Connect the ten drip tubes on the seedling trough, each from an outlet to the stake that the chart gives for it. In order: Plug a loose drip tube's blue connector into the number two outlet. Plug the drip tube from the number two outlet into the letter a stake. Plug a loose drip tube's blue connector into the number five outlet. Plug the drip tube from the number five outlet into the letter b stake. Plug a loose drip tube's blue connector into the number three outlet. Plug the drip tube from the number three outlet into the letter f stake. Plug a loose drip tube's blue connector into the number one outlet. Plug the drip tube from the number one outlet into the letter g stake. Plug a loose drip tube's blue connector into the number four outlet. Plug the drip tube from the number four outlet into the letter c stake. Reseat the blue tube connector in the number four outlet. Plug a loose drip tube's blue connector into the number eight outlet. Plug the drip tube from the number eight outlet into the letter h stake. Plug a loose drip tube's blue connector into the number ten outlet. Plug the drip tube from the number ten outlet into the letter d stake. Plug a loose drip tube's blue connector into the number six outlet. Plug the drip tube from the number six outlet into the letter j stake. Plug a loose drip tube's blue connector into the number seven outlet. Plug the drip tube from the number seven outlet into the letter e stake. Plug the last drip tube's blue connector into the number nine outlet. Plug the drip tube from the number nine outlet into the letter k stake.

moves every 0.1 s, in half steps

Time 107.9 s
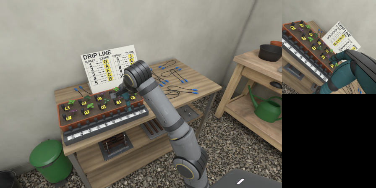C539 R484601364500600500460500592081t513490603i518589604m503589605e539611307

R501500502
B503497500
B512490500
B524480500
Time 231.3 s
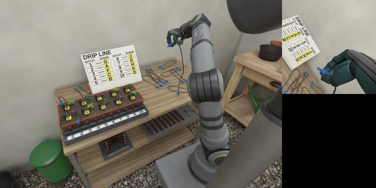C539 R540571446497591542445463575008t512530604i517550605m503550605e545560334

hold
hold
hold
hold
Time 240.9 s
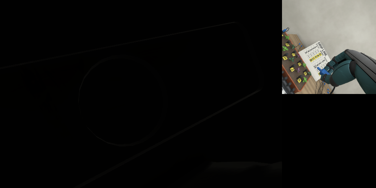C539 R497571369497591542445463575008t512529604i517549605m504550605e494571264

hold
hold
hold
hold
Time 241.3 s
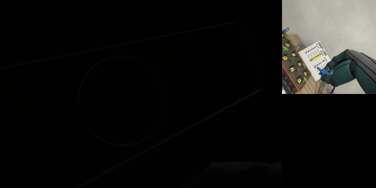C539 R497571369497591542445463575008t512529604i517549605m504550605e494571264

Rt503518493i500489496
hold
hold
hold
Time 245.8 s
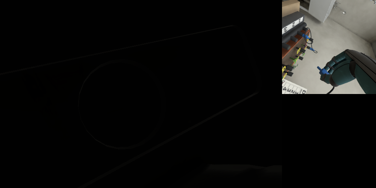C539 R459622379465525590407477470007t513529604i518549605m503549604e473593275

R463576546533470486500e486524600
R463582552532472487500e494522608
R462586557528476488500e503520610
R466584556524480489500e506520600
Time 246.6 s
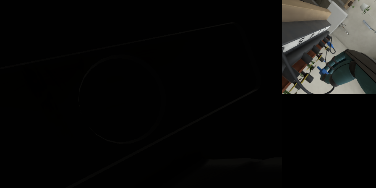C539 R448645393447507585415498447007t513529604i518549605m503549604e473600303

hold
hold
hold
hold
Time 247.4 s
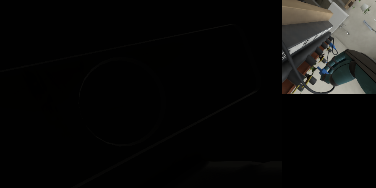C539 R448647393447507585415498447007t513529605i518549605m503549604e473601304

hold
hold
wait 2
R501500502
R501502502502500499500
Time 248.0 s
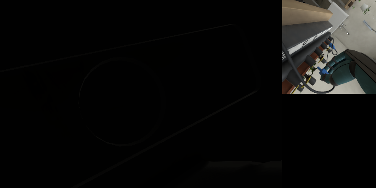C539 R448647393447507585415498447007t513529605i518549605m503549604e473601304

R501504502504500501500
R501506502
R499508502504500501500
R499510502504500501500
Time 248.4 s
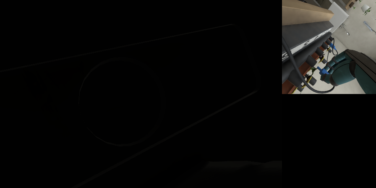C539 R448647393447505585415499447007t513529605i518549605m503549604e473602304

R499510502505500503500
hold
R500502500502500501500
hold
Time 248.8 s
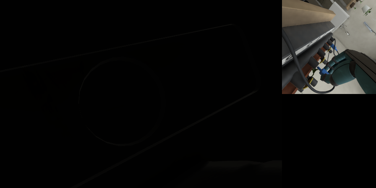C539 R447649393447503585415499447007t513529605i518549605m503549604e473603305

hold
hold
hold
R502500501
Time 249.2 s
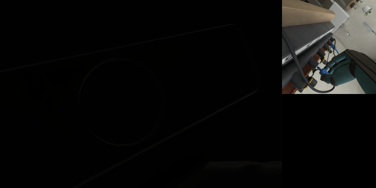C539 R447648393447503585415499447007t513529605i518549605m503549604e473603305

hold
hold
hold
hold
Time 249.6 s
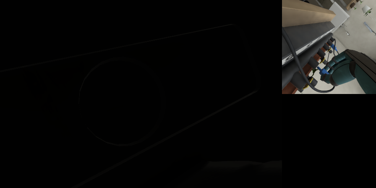C539 R447649393447503585415499447007t513529605i518549605m503549604e473603305

hold
hold
R501500502t501523490i499486494m501494497
Rt501524489i499485493m501493497
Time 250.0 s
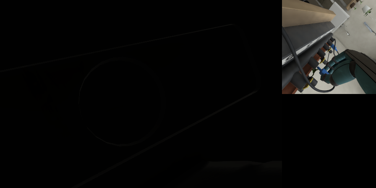C539 R447649393447503585415499447007t513529605i518549605m503549604e473603305

R501502502t502525489i499484493m501492497
R500504500
R500504500
R500506500
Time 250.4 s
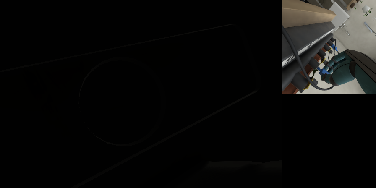C539 R447649393447503585415499447007t512530604i519548605m504550605e473603305

hold
R502506499
R502506501
R502508501
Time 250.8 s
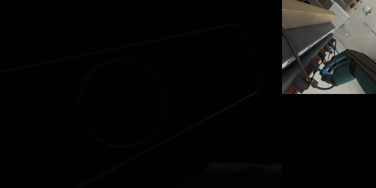C539 R447650393447503585415499447007t511530604i519548605m504550605e473604305

R501500502t505525489
hold
hold
hold
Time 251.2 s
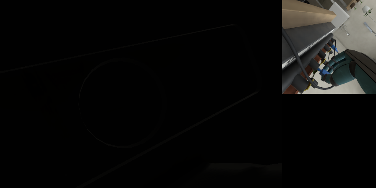C539 R447649393447503585415499447007t511530604i519548605m504551605e473604305

R502500501t506525488m500490495
hold
hold
R503500503
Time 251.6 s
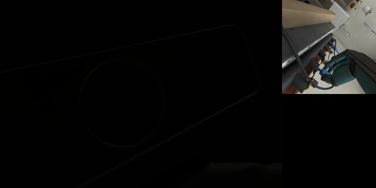C539 R447649393447503585415499447007t512530604i519548605m505550605e473604305

R505502503
Rt506525489
R505502503
R505504503
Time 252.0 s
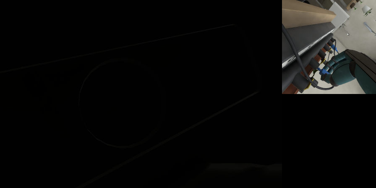C539 R447649393447503585415499447007t513530604i520548605m505550605e473604305

R503506503
R503508503
R503508503
R503510503
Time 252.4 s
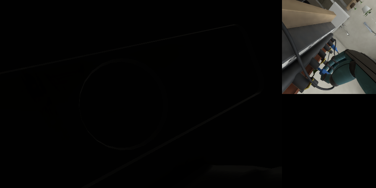C539 R448649393447502585415499447007t513530604i519548605m504550605e473604305

R502500501
Rt507525488i497484493
hold
hold
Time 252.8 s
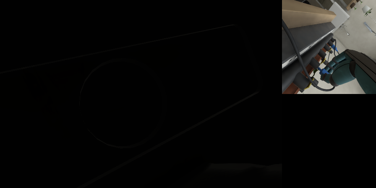C539 R448649393447503585415499447007t513530604i517549605m504549604e473604305

Ri501485493m500493497
hold
R501498502t499524489i503484493m500496498
Ri502482493
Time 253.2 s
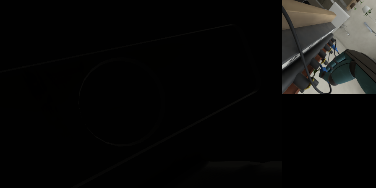C539 R448650393447503585415499447005t519531604i516551605m504547604e473604305

Rt497523490i501481492
hold
Rt496522490i500480491
hold
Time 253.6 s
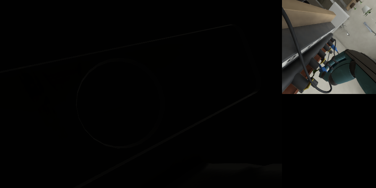C539 R447649393447503585415499447005t518531604i518551605m504548604e473604305

hold
hold
Rt496523490i504481492m500495498
hold
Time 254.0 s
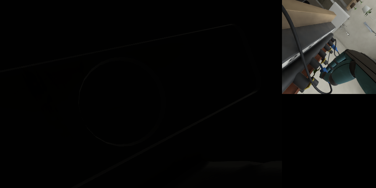C539 R448649393447503585415499447005t517531604i513551605m504547604e473604305

hold
Rt496523489
hold
hold
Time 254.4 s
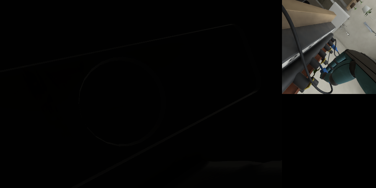C539 R448649393447503585415499447006t515531604i513551605m503548604e473604305

Rt495523489
hold
hold
hold
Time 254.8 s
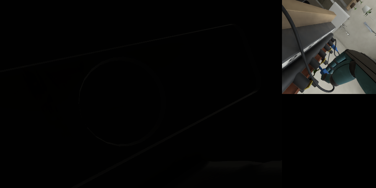C539 R448649393447503585415499447007t511531604i513550605m503550605e473604305

hold
hold
Rt502523490m501491496
hold
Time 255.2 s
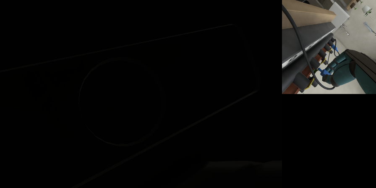C539 R448649393447503585415499447007t508530604i514549605m503551605e473604305

hold
hold
hold
Rt504524490
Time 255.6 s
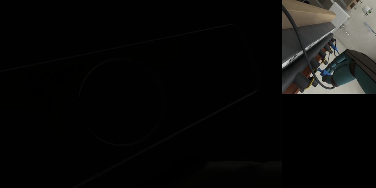C539 R448649393447503585415499447007t508530604i514549604m504551605e473604305

Rt504523490i503484493
R502494501t504521492i503486494m500492497
R500490500t504520492i502487495
R500488500t504519493i500490496
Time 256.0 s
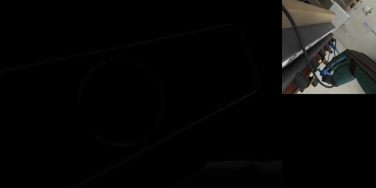C539 R448649393447503585415499447007t509530604i518548605m504551605e473603305

hold
Rt504518494i499491497m500492497
hold
Rt504517494m500493497
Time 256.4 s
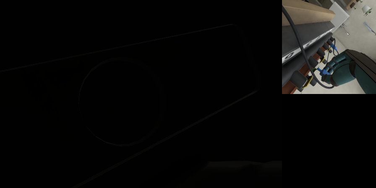C539 R448648393447503585415499447008t510529605i517549605m504551605e473603304

Ri500490496
hold
hold
hold
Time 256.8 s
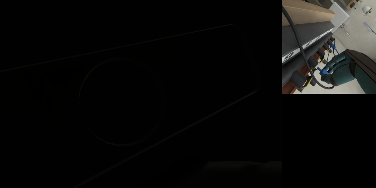C539 R448648393447503585415499447008t511529605i518549605m504550605e473603304

hold
hold
hold
R502502501499500502500
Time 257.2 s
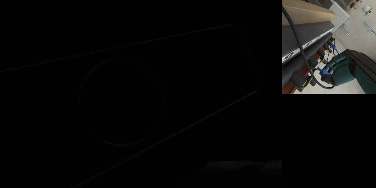C539 R448648393447503585415499447008t511529605i518549605m504550605e473603304

R502506501500500506500
R502508501498500509500
R502508499498500509500
R502506499498500507500t504517494i499491496
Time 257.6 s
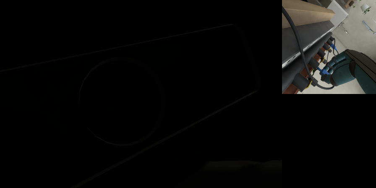C539 R448649393447502585415496447008t511529605i518549605m504550605e473604306

hold
hold
hold
hold
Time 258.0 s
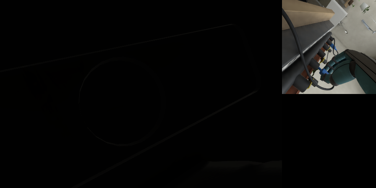C539 R448649393447501585415494447008t513529605i518549605m504550605e473604306

hold
R502500501502500499500
R502500501503500497500
R502500501505500494500
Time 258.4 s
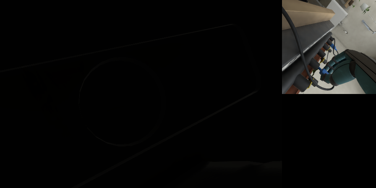C539 R448649393447501585415495447008t513529605i518550605m504550605e473604306

R502500501504500493500
hold
hold
hold
hold
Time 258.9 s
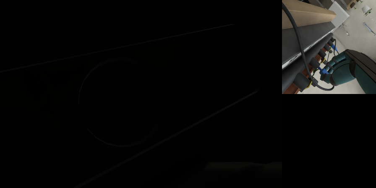C539 R448649393447501585415499447008t513529605i518550605m504550605e473604305

R502500501e503494503
R504500501
R504502501e507484510
hold
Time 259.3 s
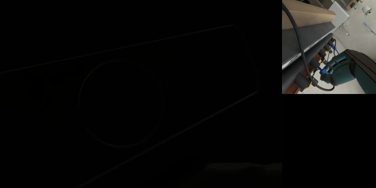C539 R448650393447501585415499447008t513529605i518550605m504549605e473603306

R502504501
R501506502
Ri499489496m500495498
R501508502e504500505
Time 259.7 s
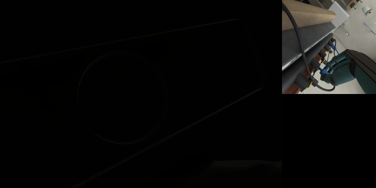C539 R448650393447501585415499447008t513529605i517550605m504549605e474602307

R501500502
R501498502
hold
hold
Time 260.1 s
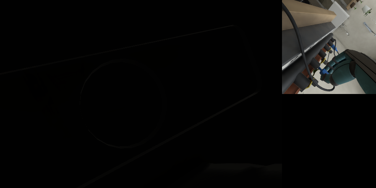C539 R448650393447501585415499447008t513529605i517550605m504549605e474602307

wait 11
R501502502
hold
R499502502
hold
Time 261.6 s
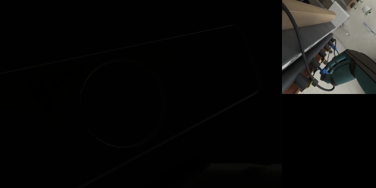C539 R448650393447501585415499447008t513529605i517550605m504549605e474602307

hold
R499502502
hold
hold
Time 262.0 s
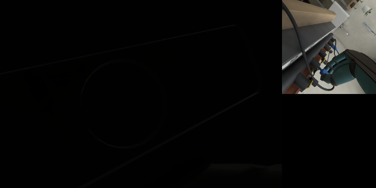C539 R448650393447501585415499447008t513529605i517550605m504550605e474602307

hold
hold
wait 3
R499504502
hold
